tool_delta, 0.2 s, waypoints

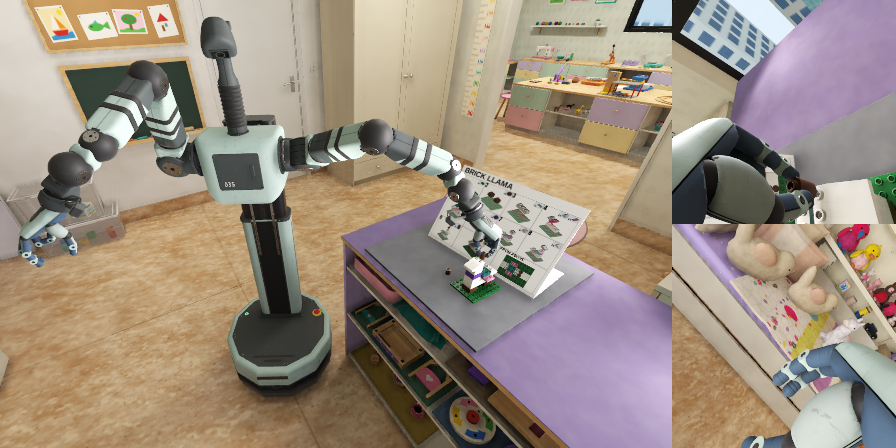R -626 419 540, 0 100 0, -87 0 -50, 47, tips 13 9 104, 20 69 105, 5 69 105, -8 34 55. L 414 587 723, 2 100 -1, -85 2 53, 4, tips 13 -27 104, 13 -50 105, 5 -38 53, -8 -35 47. Base. Camera 752, -2 55 84, 100 3 0

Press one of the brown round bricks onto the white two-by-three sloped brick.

R500500500500500500501t500500500i500500500m500501500r500500500 L501501503501501500496t502485495i502513496m500500500r500500500 B500500500
